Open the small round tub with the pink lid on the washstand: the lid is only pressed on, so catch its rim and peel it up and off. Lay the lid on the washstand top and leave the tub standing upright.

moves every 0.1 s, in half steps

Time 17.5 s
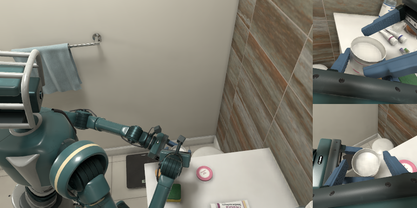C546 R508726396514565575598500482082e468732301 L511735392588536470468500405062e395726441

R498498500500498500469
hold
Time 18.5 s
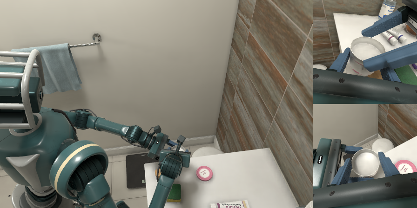C546 R508726396513565575598500482062e468732301 L511735392588536470467500405069e395726442

hold
hold
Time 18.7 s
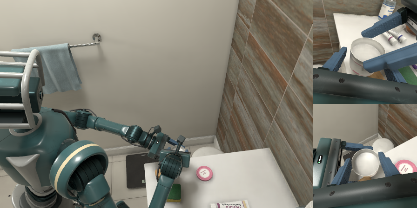C546 R508726396513565575598500482062e468732301 L511735392588536470467500405082e395726442

hold
hold
R509498498 L493498502
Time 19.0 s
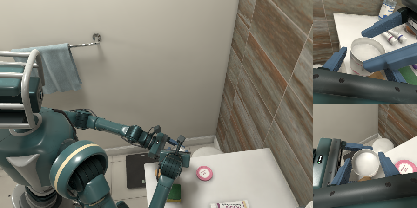C546 R508726396513565575598500482062e468732301 L510735392588536470467500405082e395726442

R520496495 L482492506
R543492492500504500500 L466484512e477508525
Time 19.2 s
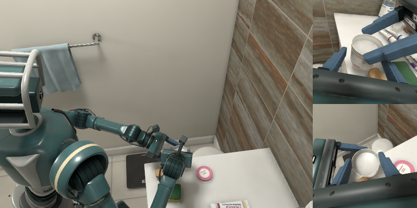C546 R511725395513565575598500482062e469732301 L508734393588536470467500405082e394727443

R569492488500512500500 L450476519e467510535
R592494486500522500500 L441470523e459510539
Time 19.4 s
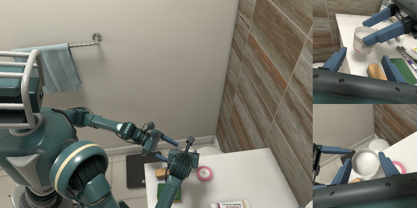C546 R519725394517565574597500477062e472731302 L502731395588536470468500405082e390728446

R609496486500530500500e530492520 L437468522e460510538
R617498485500536498500 L440466518e462506536
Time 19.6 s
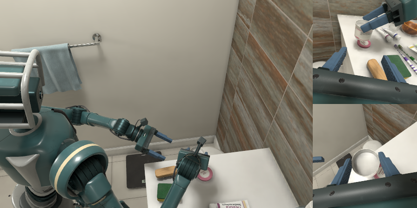C546 R531724393525565572594501466062e475730304 L496728398588536470468500405082e386729450

R619500484500540498500 L444466519e465502535
R619502484499540498500 L453468515e472498528
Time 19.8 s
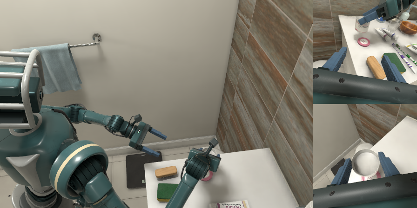C546 R543724391536564568588500453062e478729306 L490724400588536470468500405082e382729454

R617506485498540500500 L464476512e481498520
R617510485500540500500 L480486505e489498512
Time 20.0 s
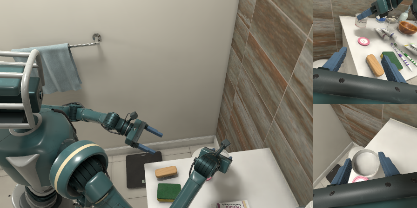C546 R555725390544565562581500441062e483726309 L487722401588536470468500405082e380729456

R617514485500540498500 L493494502e497500505
R615518485500538498500 Le500500502
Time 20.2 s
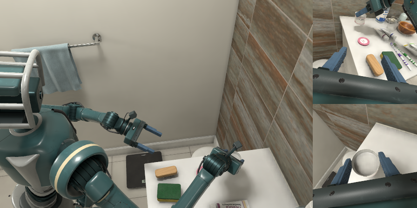C546 R567727388553565555572500431062e486725313 L486722401588536470468500405082e380729456

R611524486500536498500 L500500500
R600530487500534498500
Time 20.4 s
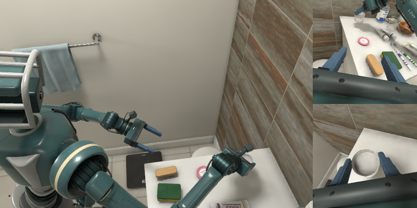C546 R579730387559565548563501422062e490723317 L486722401588536470468500405082e380729456

R585538488499532498500
R566544491498524500500
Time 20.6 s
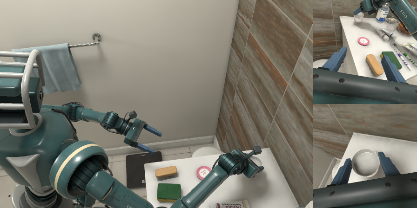C546 R587734386564565541554500416062e492723322 L486722401588536470468500405082e380729456

R545546494
R525542498
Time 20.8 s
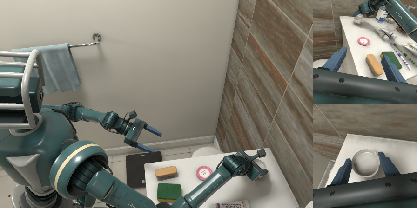C546 R592739385565565539552500415062e494723325 L486722401588536470468500405082e380729456

R510530500
R502518500
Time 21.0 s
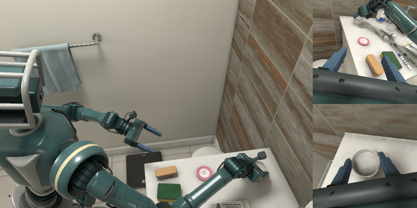C546 R592742385565565539552500415062e493723326 L486722401588536470468500405082e380729456

R500506500
hold
hold
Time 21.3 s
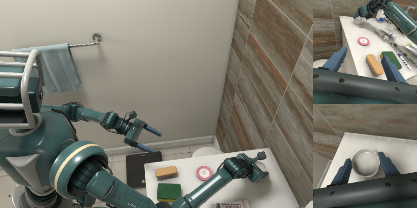C546 R592742385565565539552500415062e493723326 L486721401588536470467500405082e380729456

R500504500502500500520
hold
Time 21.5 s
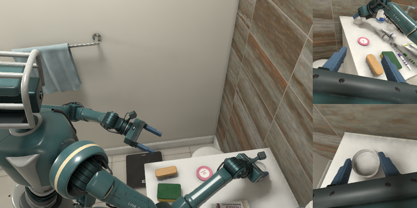C546 R592742385565565539552500415066e493724326 L486722401588536470467500405082e380729456

hold
hold
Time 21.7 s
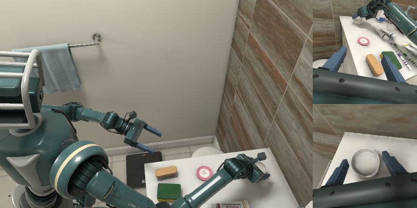C546 R592742385565565540552500415082e493724326 L486722401588536470468500405082e380729456

hold
hold
R496490499
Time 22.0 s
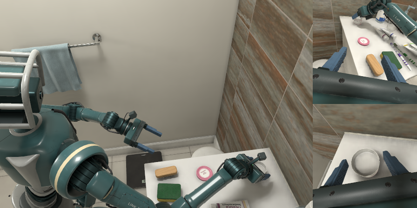C546 R592742385565565540552500415082e493724326 L486722401588536470468500405082e380729456

R491472496
R482448487
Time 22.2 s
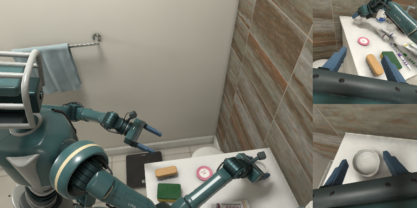C546 R591740385565565540552500415082e493723325 L486722401588536470467500405082e380729456

R473428483e500488475
R466418479e500486473
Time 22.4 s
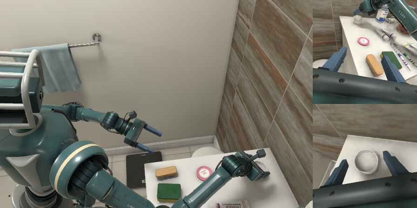C546 R589733383565564540552500415082e493722322 L486721401588536470467500405082e380729456

R462416478
R466428479
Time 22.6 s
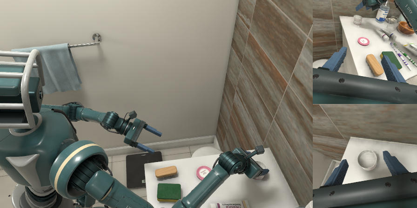C546 R585724381565564540552500415082e493720319 L486722401588536470467500405082e380729456

R475444484
R484468490
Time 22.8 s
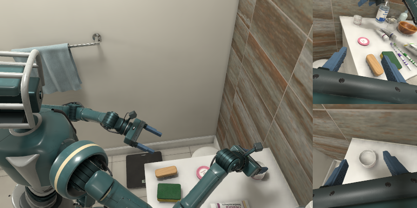C546 R582718379565564540552500415082e493719317 L486722401588536470467500405082e380729456

R493486496
hold
